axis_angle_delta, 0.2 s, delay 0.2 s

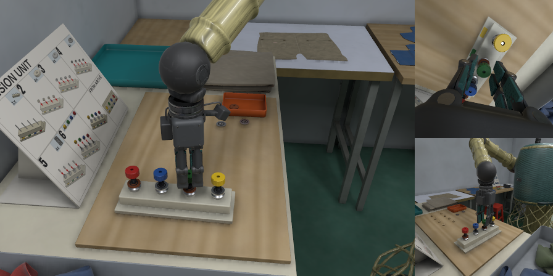R 678 315 907, 0 0 -100, -55 84 0, 36. Base. Camera 374 843 1426, 36 -73 -58, -90 -44 0

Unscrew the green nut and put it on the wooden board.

position: -0.1 0.0 0.1; rotation: 0.00 0.00 -1.00 49.0
base: 0.0 0.0 0.0
